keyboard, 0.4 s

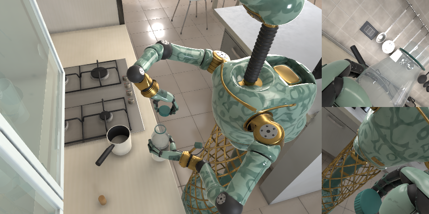R 16 651 561, -2 100 -1, 100 2 -7, 37, tips 12 13 104, 17 63 105, 3 62 106. L -5 770 514, -44 0 90, 90 0 44, 62, tips 11 -2 104, 18 -77 105, 3 -77 105. Camera 910, 0 75 66, 100 0 0

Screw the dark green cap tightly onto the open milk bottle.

R> d16 f6 w5 q24 j1 x15 L> d24 w40 e4 x15 thumb 1 0 0
